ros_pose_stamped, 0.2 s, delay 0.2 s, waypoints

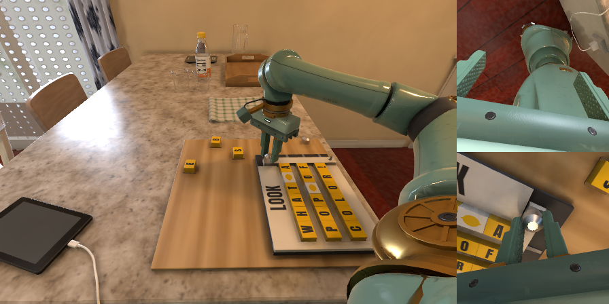R 407 -466 60, 0 0 -100, 100 -9 0, 24. L 320 189 315, 0 0 -100, 0 -100 0, 110. Base. Head -45 36. Camera 154 -62 405, 57 -57 -59, -71 -71 0
right_pose: {position: {x: 0.4069, y: -0.4664, z: 0.0595}, orientation: {x: -0.739, y: -0.673, z: 0.000, w: 0.001}}
right_gripper: {position: 0.0237}
left_pose: {position: {x: 0.3199, y: 0.1888, z: 0.3149}, orientation: {x: -1.000, y: 0.000, z: 0.001, w: 0.001}}
left_gripper: {position: 0.1100}
base: {forward: 0.0000, left: 0.0000, turn_left: 0.000}
head: {pan: -0.785, tilt: 0.628}

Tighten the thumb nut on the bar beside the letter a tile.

right_pose: {position: {x: 0.4066, y: -0.4670, z: 0.0600}, orientation: {x: -0.754, y: -0.657, z: 0.001, w: 0.001}}
right_gripper: {position: 0.0002}
left_pose: {position: {x: 0.3206, y: 0.1889, z: 0.3142}, orientation: {x: -1.000, y: 0.000, z: 0.000, w: 0.000}}
base: {forward: 0.0002, left: -0.0001, turn_left: 0.000}
head: {pan: -0.773, tilt: 0.632}
